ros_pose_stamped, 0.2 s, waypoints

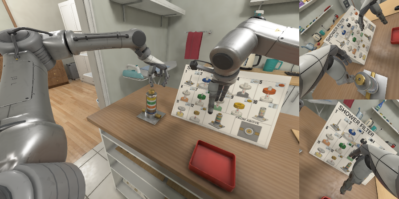R 608 86 1044, 0 0 -100, 100 0 0, 104, tips 9 -10 133, 25 112 135, 7 113 135, -11 113 131. L 612 347 1069, 0 0 -100, -76 65 0, 44, tips 14 -21 134, 25 -80 135, 7 -81 135, -11 -44 71. Head 35 28. Camera 129 55 1281, 72 51 -47, 58 -81 0
right_pose: {position: {x: 0.6077, y: 0.0864, z: 1.0442}, orientation: {x: -0.707, y: -0.707, z: 0.001, w: 0.000}}
right_gripper: {position: 0.1037}
right_thumb: {thumb_x: 0.0088, thumb_y: -0.0099, thumb_z: 0.1331}
right_index: {index_x: 0.0249, index_y: 0.1122, index_z: 0.1349}
right_middle: {middle_x: 0.0065, middle_y: 0.1127, middle_z: 0.1353}
right_ring: {ring_x: -0.0114, ring_y: 0.1131, ring_z: 0.1314}
left_pose: {position: {x: 0.6121, y: 0.3465, z: 1.0688}, orientation: {x: -0.421, y: 0.907, z: -0.001, w: 0.002}}
left_gripper: {position: 0.0435}
left_thumb: {thumb_x: 0.0137, thumb_y: -0.0208, thumb_z: 0.1341}
left_index: {index_x: 0.0252, index_y: -0.0803, index_z: 0.1351}
left_middle: {middle_x: 0.0067, middle_y: -0.0807, middle_z: 0.1353}
left_ring: {ring_x: -0.0110, ring_y: -0.0437, ring_z: 0.0710}
head: {pan: 0.619, tilt: 0.489}

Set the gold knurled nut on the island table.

right_pose: {position: {x: 0.6080, y: 0.0865, z: 1.0442}, orientation: {x: -0.707, y: -0.707, z: 0.001, w: 0.000}}
left_pose: {position: {x: 0.6059, y: 0.3495, z: 1.0691}, orientation: {x: -0.344, y: 0.939, z: -0.002, w: 0.002}}
left_gripper: {position: 0.0441}
left_thumb: {thumb_x: 0.0137, thumb_y: -0.0204, thumb_z: 0.1341}
left_index: {index_x: 0.0252, index_y: -0.0805, index_z: 0.1351}
left_middle: {middle_x: 0.0067, middle_y: -0.0811, middle_z: 0.1347}
left_ring: {ring_x: -0.0110, ring_y: -0.0437, ring_z: 0.0711}
